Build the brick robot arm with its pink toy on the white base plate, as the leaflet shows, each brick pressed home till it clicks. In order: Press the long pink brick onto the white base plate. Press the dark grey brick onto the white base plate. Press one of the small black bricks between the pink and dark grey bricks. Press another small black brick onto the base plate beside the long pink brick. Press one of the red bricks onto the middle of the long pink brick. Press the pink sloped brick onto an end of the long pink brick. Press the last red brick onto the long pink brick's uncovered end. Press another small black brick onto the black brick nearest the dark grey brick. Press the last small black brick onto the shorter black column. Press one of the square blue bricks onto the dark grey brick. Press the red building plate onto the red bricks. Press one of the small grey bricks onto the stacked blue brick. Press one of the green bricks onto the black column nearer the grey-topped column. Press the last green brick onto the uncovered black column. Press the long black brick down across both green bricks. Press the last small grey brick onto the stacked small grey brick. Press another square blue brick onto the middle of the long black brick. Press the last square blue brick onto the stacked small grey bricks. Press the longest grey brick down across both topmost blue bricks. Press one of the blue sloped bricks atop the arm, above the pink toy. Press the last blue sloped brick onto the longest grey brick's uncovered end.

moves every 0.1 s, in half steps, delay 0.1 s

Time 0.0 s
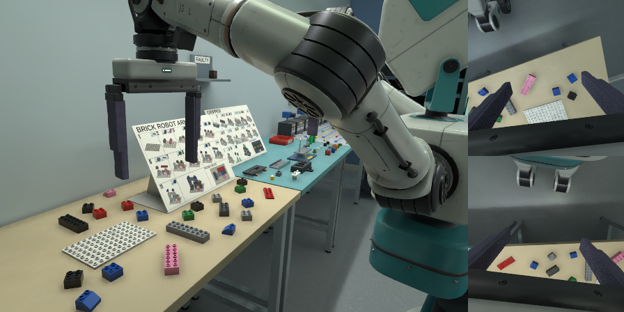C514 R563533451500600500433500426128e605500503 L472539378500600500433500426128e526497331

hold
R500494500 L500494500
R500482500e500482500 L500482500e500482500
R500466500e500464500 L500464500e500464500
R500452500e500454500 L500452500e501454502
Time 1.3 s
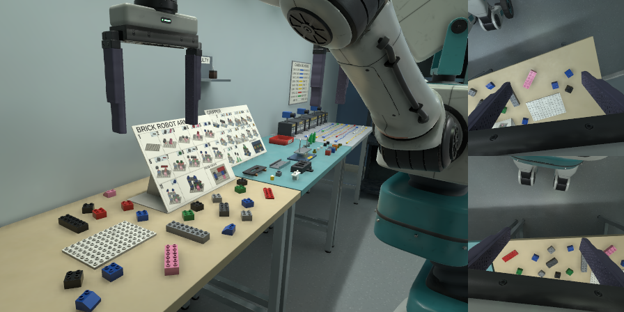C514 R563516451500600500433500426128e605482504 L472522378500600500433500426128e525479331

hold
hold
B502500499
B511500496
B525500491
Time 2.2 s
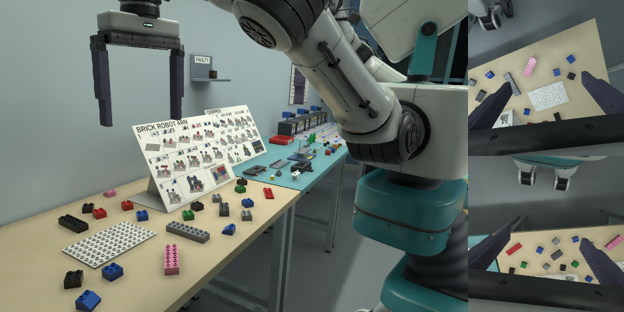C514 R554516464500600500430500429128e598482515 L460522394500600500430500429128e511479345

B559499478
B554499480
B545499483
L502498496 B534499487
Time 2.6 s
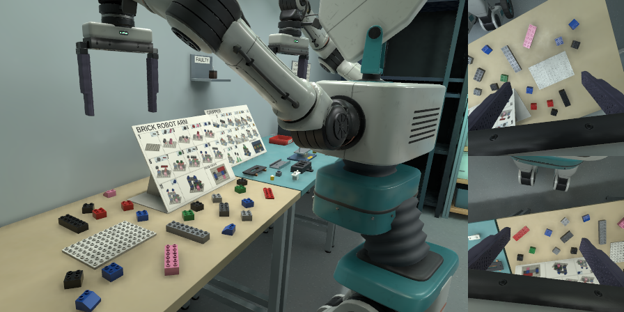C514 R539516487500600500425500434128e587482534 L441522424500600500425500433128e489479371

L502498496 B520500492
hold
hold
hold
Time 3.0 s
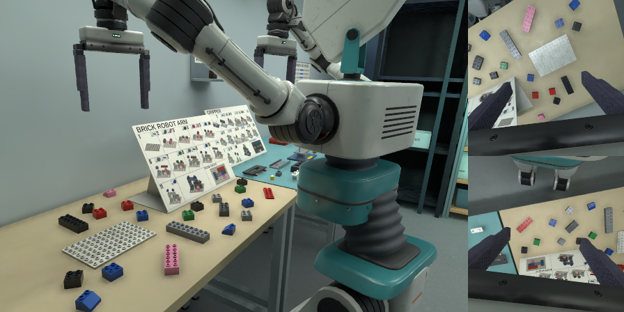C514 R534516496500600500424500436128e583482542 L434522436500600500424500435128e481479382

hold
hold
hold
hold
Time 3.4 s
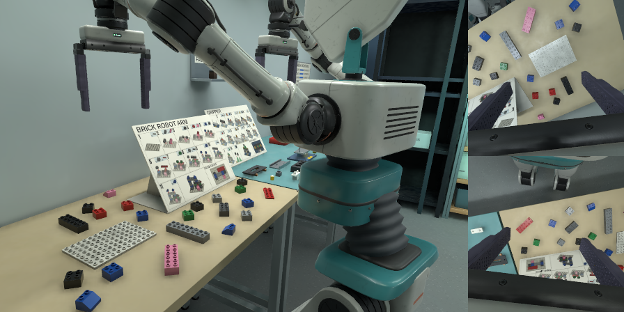C514 R535516495500600500424500435128e583482541 L435522435500600500424500435128e481479381

R509506518500500500460e520496513
R520512540500500500460e543490528
R533518564500500500460e570488541
R544524586e593486548
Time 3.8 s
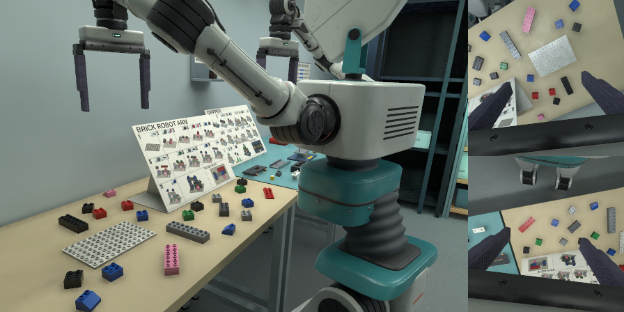C514 R536517499500600500424500435128e588481544 L434522435500600500424500435128e481479381

R549530599e607484544
R551530602e613480531
R554530603e602496529
R552530604e585522532
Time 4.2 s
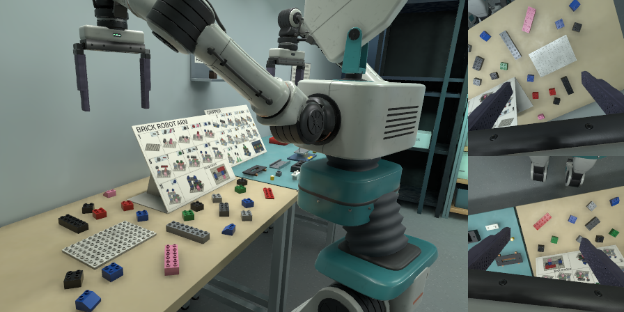C514 R548524523500600500424500435124e616479555 L434522435500600500424500435128e481479381

R551530605502500499460e574538532
R551530602502500499465e567544529
R551532602e566540523
R551532602e567526510
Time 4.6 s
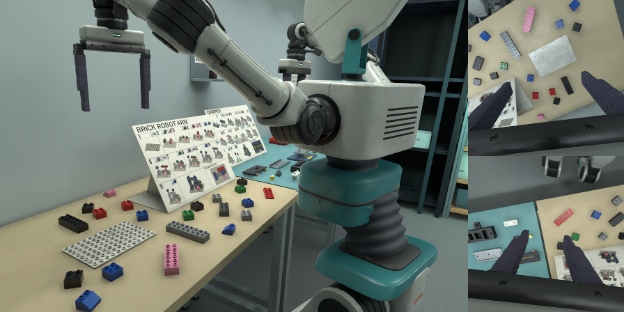C514 R558530542500600500424499435056e628485561 L434522435500600500424500435128e481479381

R548528593e557520505
R540522581e543522504
R529518559e528518504
R520512540
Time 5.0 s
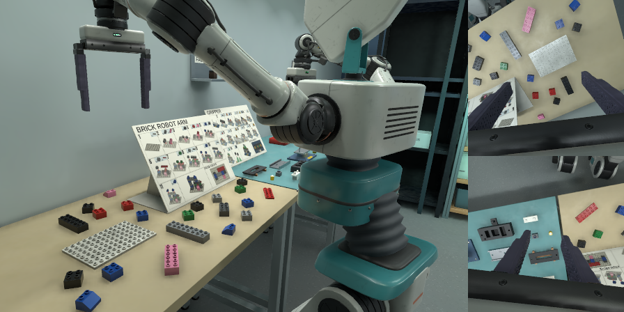C514 R569537564500600499424499435057e642492563 L435522435500600500424500435128e481479381

R510504520
hold
hold
hold
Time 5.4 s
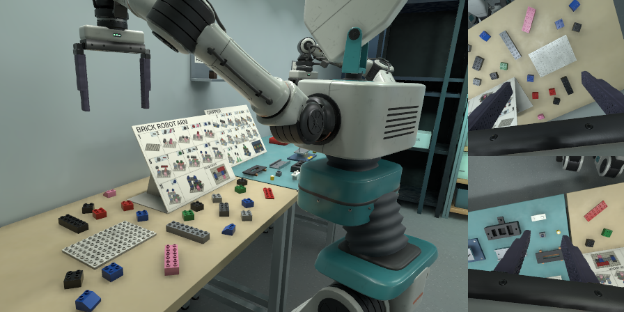C514 R571538568500600500424500435057e643493563 L434522435500600500424500435128e481479381

hold
hold
L499502498
L498506492500498500500
L496512486502494499500
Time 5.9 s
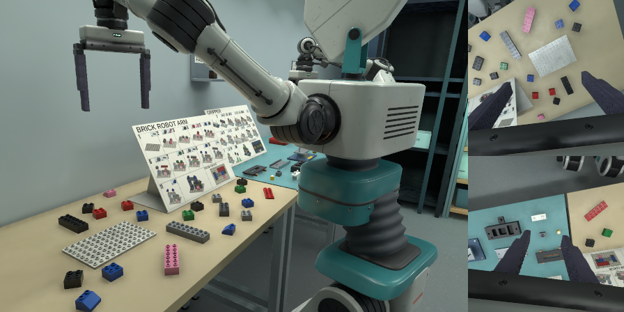C514 R571538568500600500424500435057e643493563 L434522435500600500424500435128e481479381

L495520480503492498500e501512483
L493528474502490496500e502516477
L493536469502490496500e502524473
L494544468504488495500e502532468
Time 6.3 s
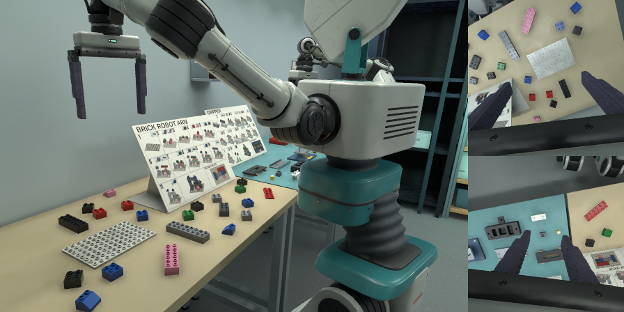C514 R571538568500600500424500435057e642493563 L433526430501600502427502431128e481482377

L497554469506486494500e501538467
L499564472505486492500e500544465
L502572477505488492500e496548470
L508580486505490490500e495556473
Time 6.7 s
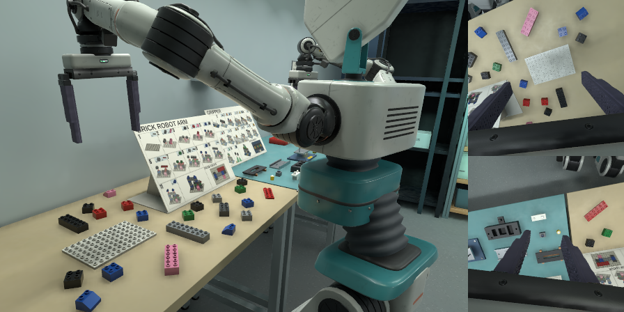C514 R571538568500600500424500435057e642493563 L433537424505600506435508425128e481490370

L514588501507494489500e491564477
L521594515508496486500e488568484
L529596532508498486500e484568493
L537594548506504487500e482570502
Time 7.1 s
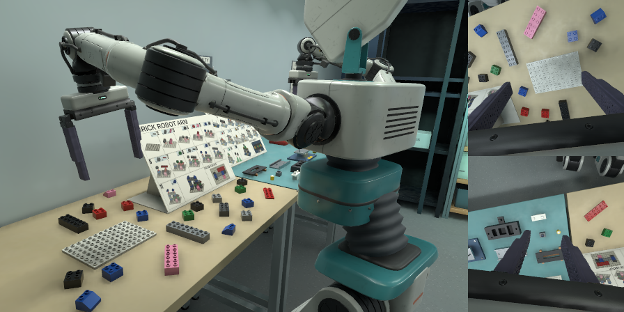C514 R571538568500600500424500435057e643493563 L436559424515598513441519422128e479508364

L544588564507508489500e476576510
L554584580507512489500
L559574593506516491500
L568566599506520494500e469558545
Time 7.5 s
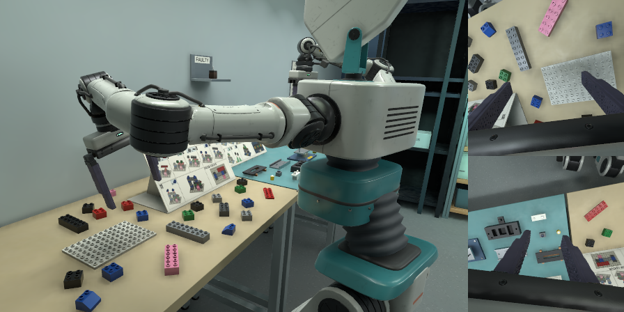C514 R571538568500600500424500435057e643493563 L445576437523596516438527426128e475520367

L574552605507522496500e469538549
R500502500 L577540603506526499500e468528559
L581530598506528501500e470528566
L584522591503530505500e470512570
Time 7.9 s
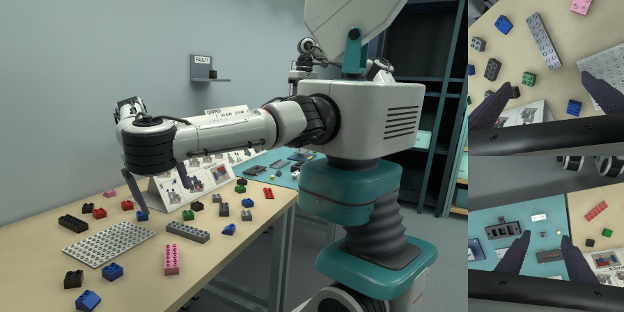C514 R571538568500600500424500435057e642493563 L463589462530594514426532441128e466532383

L583516581502530508500e473500571
L578512569502530511500e476490569
L572510556503530512500e482488570
L565506545501528513500e485480568
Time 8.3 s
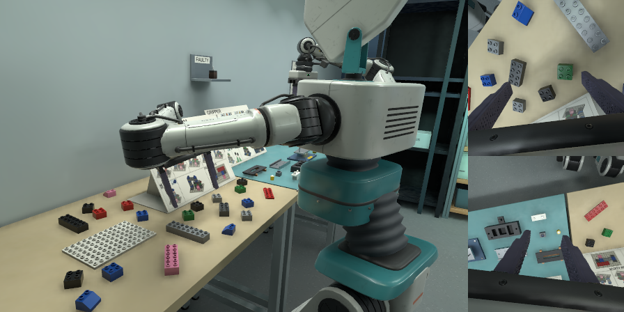C514 R571538568500600500424500435057e642493563 L479592477526596510414528458128e462531396

R500500500 L559506534499526514500e488468564
L548506524498524515500e491462557
L538504516498522515500e495464553
Re500498500 L530504510499520514500e498466543
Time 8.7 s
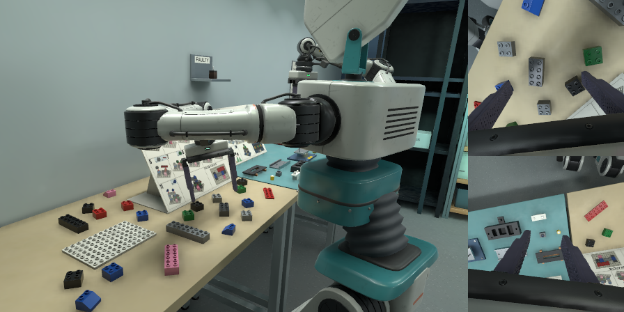C514 R571538568500600500424500435057e642493563 L491594485517599504404517476128e459525410

L522504505499516514500e500470535
L517504501498514513500e503470536
L512504500497512511500e502468527
L508502498498510508500e505476523
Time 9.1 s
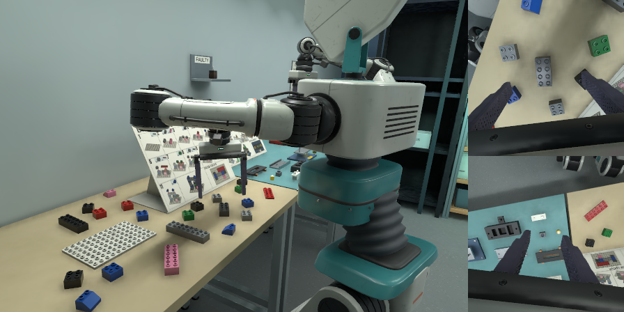C514 R571538568500600500424500435057e643492563 L497595487506600502401506489128e459518419

L503502498498506508500e502484515
L501500497
hold
L500500500500502500500
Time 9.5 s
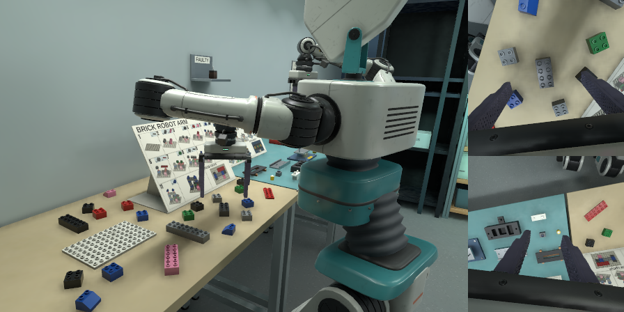C514 R571538568500600500424500435057e642493563 L498595486500600500400500494128e460514423

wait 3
L500500500500500500460
L500500500500500500460
L500500500500500500460
hold
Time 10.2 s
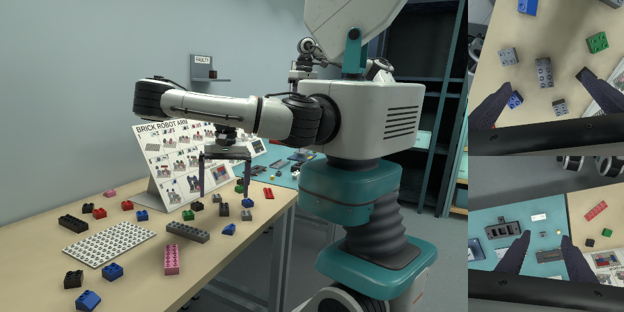C514 R571538568500600500424500435057e642493563 L498595486500600500400500494128e460514423

L500500500500500500460
L500500500500500500460
L500500500500500500468
hold
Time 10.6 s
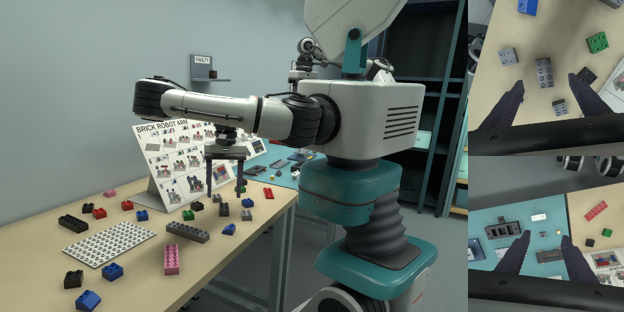C514 R571538568500600500424500435057e642493563 L498595486500600500400500494071e460514423

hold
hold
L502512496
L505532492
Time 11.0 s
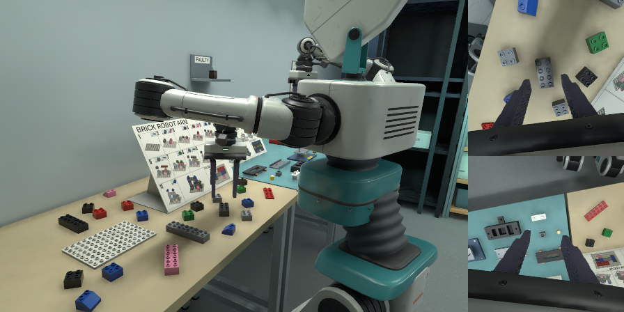C514 R571538568500600500424500435057e642493563 L498595486500600500400500494056e460514423

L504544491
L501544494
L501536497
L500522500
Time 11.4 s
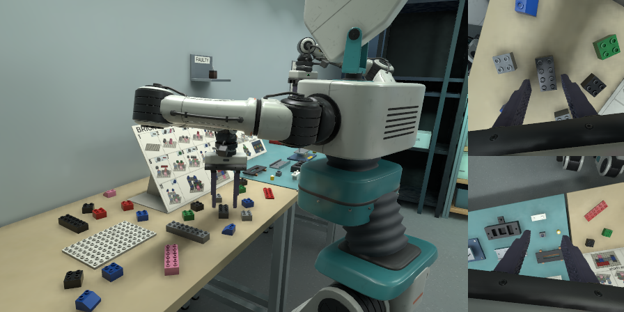C514 R571538568500600500424500435057e642493563 L498604484500600500400500494056e459518423

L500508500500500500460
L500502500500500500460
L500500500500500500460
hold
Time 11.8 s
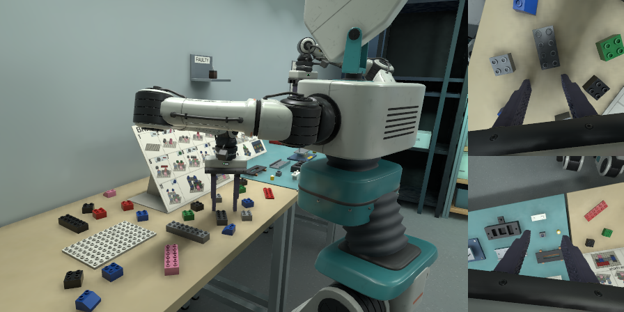C514 R571538568500600500424500435057e642493563 L498606484500600500400500494056e459520423

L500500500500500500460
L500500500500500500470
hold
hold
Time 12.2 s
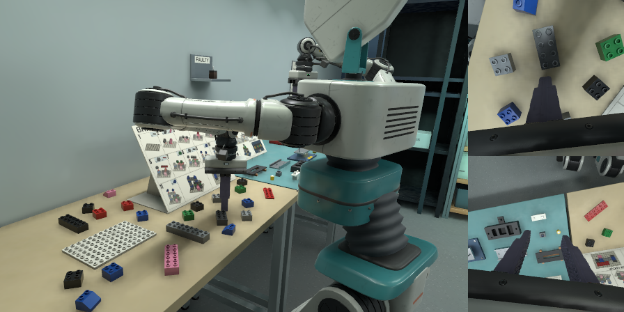C514 R571538568500600500424500435057e642493563 L498606485500600500400500494000e459520423

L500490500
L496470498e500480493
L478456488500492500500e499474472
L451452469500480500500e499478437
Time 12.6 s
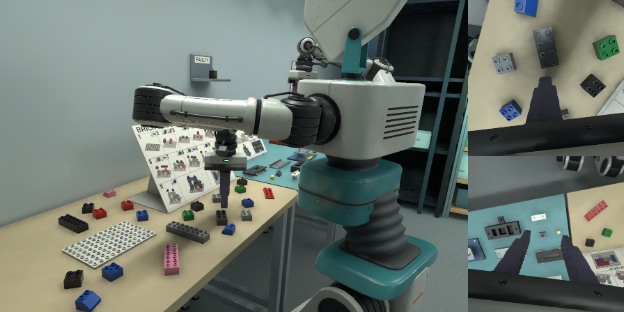C514 R571538568500600500424500435057e642493563 L498602484500600500400500494000e459518422

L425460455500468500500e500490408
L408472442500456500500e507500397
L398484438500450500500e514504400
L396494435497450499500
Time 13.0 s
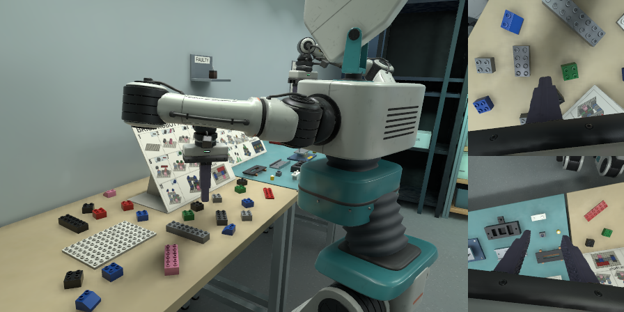C514 R571538568500600500424500435057e642493563 L480594473500600501406500467000e460515404

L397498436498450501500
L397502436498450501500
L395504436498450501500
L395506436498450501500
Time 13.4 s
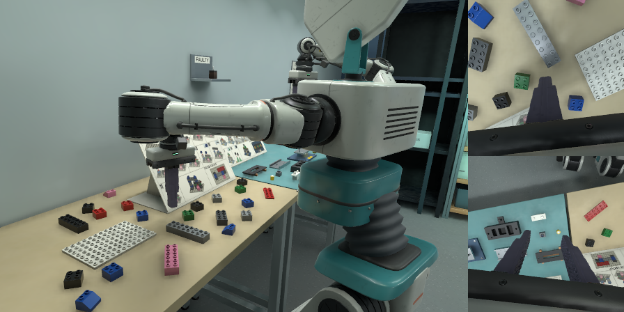C514 R571538568500600500424500435057e642493563 L458594460501600500425501434000e464518386

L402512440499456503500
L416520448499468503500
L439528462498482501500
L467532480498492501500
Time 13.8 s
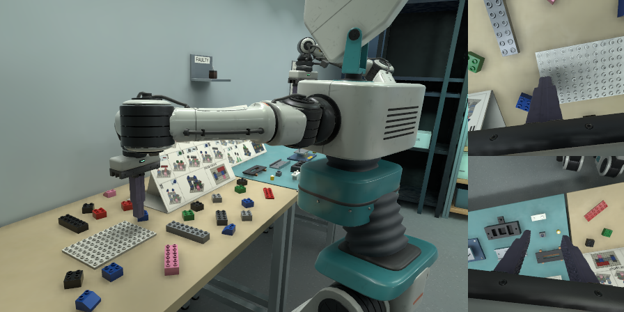C514 R571538568500600500424500435057e642493563 L437598446501600500447501415000e467521379

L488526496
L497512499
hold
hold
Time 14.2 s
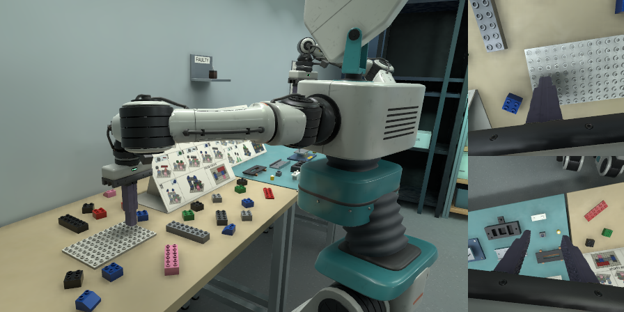C514 R571538568500600500424500435057e642493563 L435601446500600500448500414000e467522379

hold
L500500500500500500540
L500500500500500500540
L500500500500500500540
L500500500500500500540
L500500500500500500537
hold
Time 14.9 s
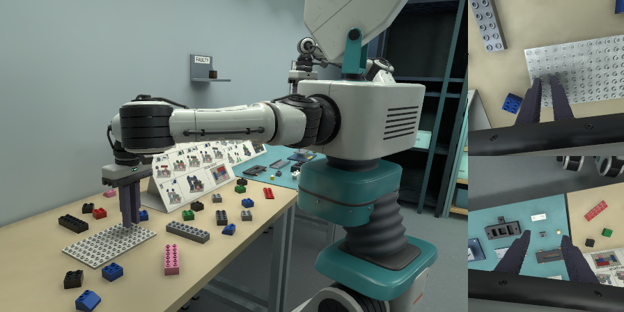C514 R571538568500600500424500435057e642493563 L435601446500600500448500414028e467522379

L500498500
L500482500
L505468497502502499513
L522468482502510499500
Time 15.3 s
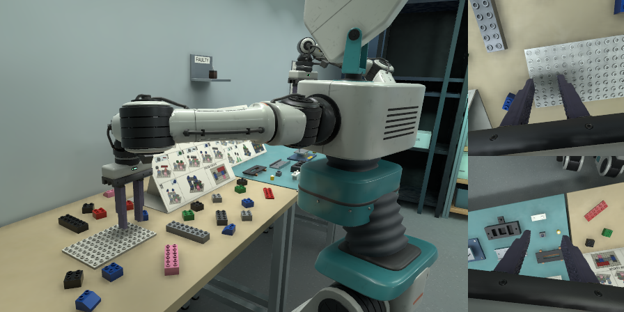C514 R571538568500600500424500435057e642493563 L435600446500600500448500414043e467521379

L542474462500524500500
L563484438500542500500
L578490424500558500500
L585496417500568500500e580528413
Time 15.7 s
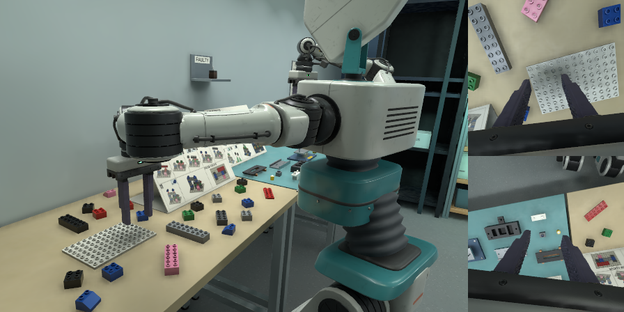C514 R571538568500600500424500435057e642493563 L444594438500600500434500425056e474523369

L587500416500568500500e590534417
L580504425499560498500e587532432
L570506434499550498500
L552508451499532498500
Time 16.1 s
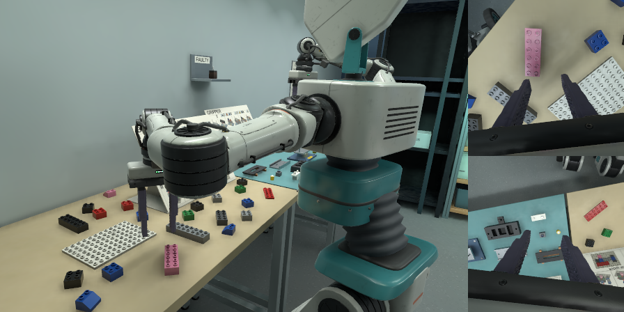C514 R571538568500600500424500435057e642493563 L462594420499600501406500465056e492529351

L534510467499514498500
L515508486
L504502495
hold
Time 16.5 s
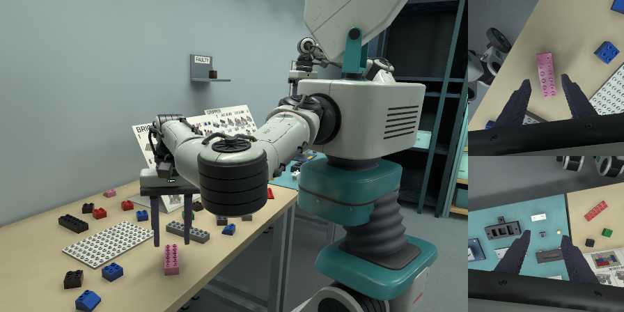C514 R571538568500600500424500435057e642493563 L470596413500600501402500479056e503531345

L500500500
L500504500
L497520499
L496538500500502500500
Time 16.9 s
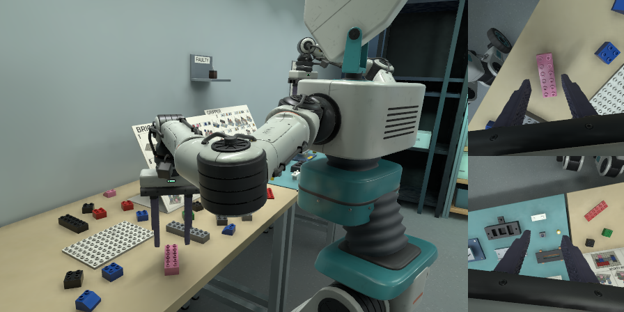C514 R571538568500600500424500435057e642493563 L470596413500600501402500479056e503531345

L497544499e497500502
L499540498e500502500
L499526498e502502499
L500512500500500500460
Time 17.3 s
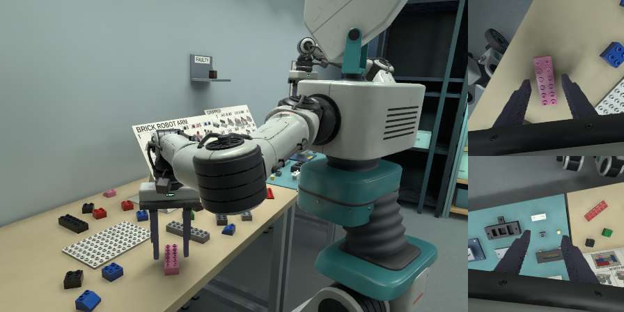C514 R571538568500600500424500435057e642493563 L469604413500600501402500480056e502530345

L501504502500500500460
L500502500500500500460
L500500500
L500500500500500500460
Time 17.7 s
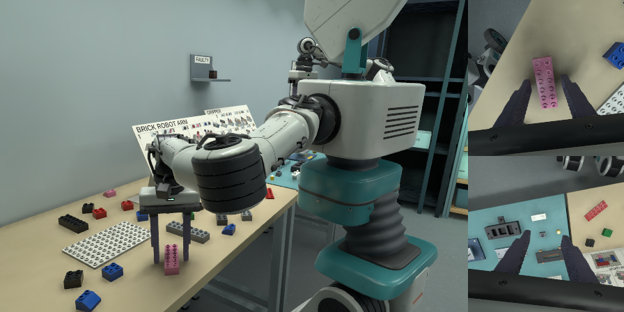C514 R571538568500600500424500435057e642493563 L469606413500600501402500480046e502530345

L500500500500500500490
L500496500500500500490
L498482501500498500490
L489466505500494500500
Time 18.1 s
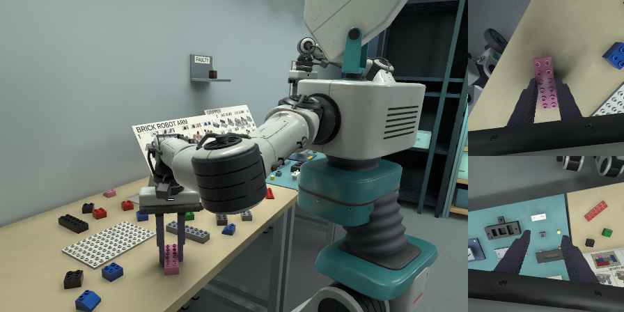C514 R571538568500600500424500435057e642493563 L469606412500600500402500480030e502530345

L456462513500478500500
L424468521500462500500
L399480527500446500500e428492547
L385490531500436500500e425488553
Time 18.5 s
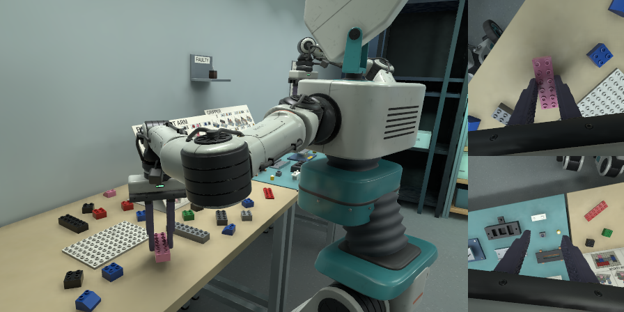C514 R571538568500600500424500435057e642493563 L460599415500600501406501465030e496529349

L381496531501434502500e426480559
L383502532499436503500
L399506527499448503500
L418510523499464503500
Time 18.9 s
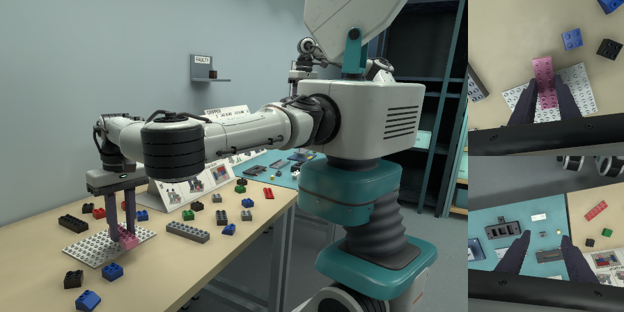C514 R571538568500600500424500435057e642493563 L435597422501600501434501425030e480525361

L449518513499480503500
L475524506
L491516501
L497506499501500502500
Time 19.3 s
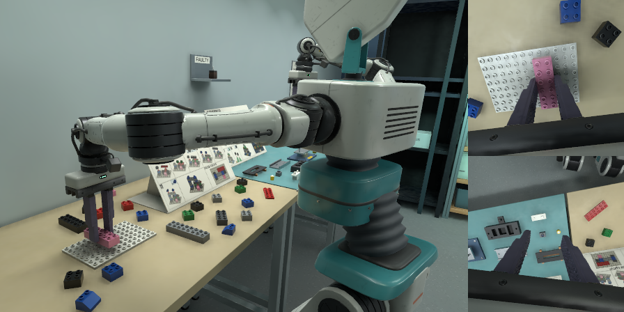C514 R571538568500600500424500435057e642493563 L423601425500600500448500415030e473522370

hold
hold
L502508499
L501514497499502498500
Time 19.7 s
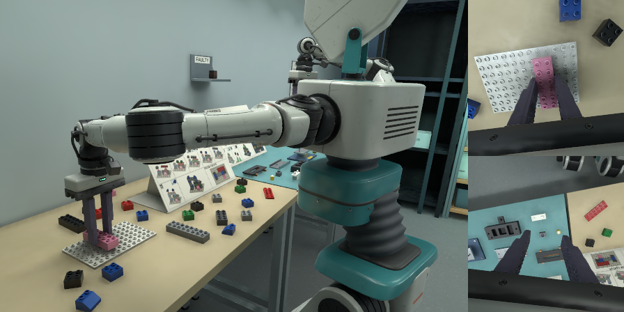C514 R571538568500600500424500435057e642493563 L423601425499600501448500414030e473522370

L503512501
L502506503
L498502501
L495502496
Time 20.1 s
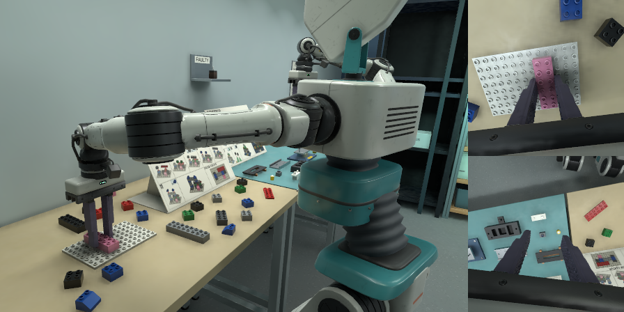C514 R571538568500600500424500435057e642493563 L423603425500600500448500415030e473523370

L501502497
L506504501
L503510501
L500516500
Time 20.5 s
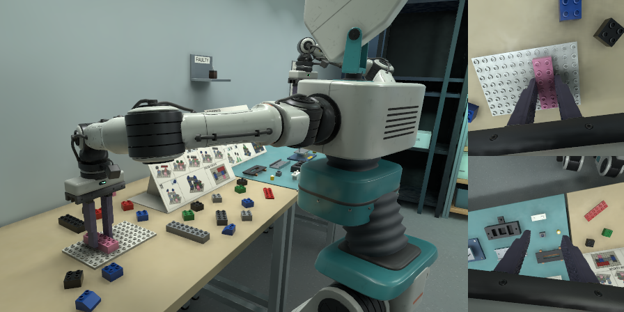C514 R571538568500600500424500435057e642493563 L423604425500600500447500415030e473523370

L499522498
L499528498
L499534498
L499540498
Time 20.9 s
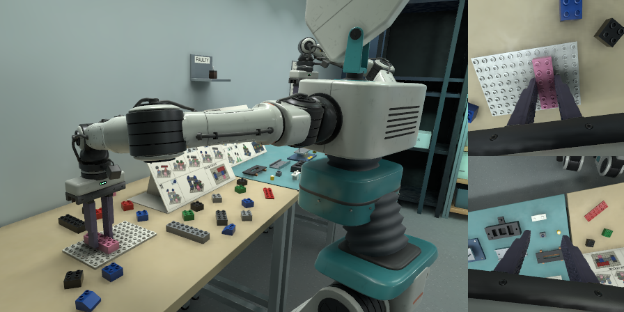C514 R571538568500600500424500435057e642493563 L423604425500600500448500415030e472522370

L499536498
hold
hold
L500520500
L502504499503500501515
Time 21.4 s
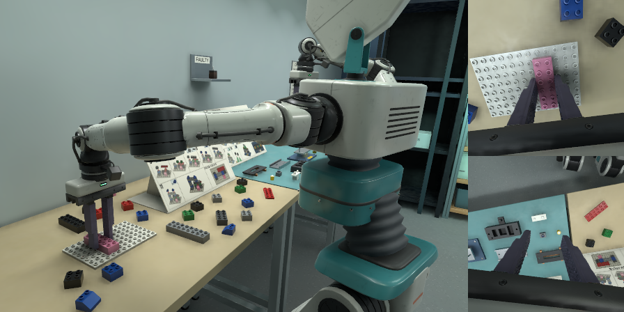C514 R572538568500600500424500435057e642493563 L423605425500600500448500415030e472523371

L503502501503500501513
L501502502
hold
L500496500
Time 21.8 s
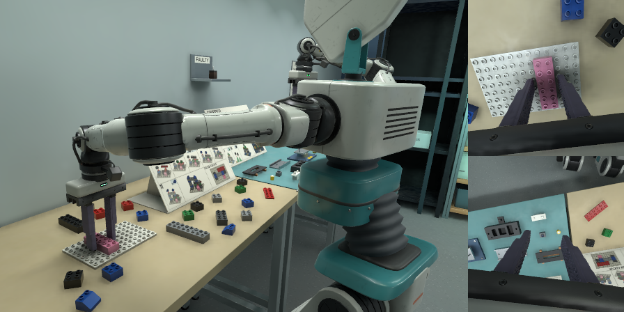C514 R571538568500600500424500435057e642493563 L423605425499600501448500415043e473523370

L503478501
L509462506500502500513
L535462523500508500500
L567472543500518500500
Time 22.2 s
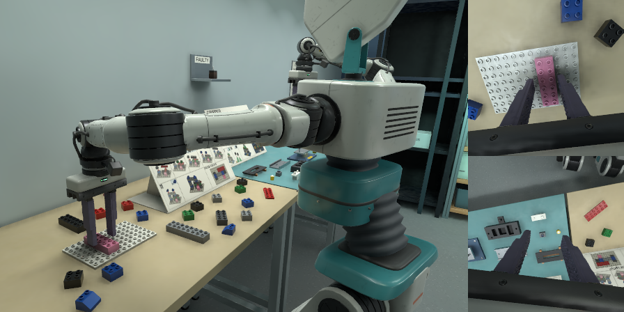C514 R571538568500600500424500435057e642493563 L425599426499600501447501416043e474523368

L594482557498530501500
L608490565499540498500
L613496569499546498500
L614500571501548497500
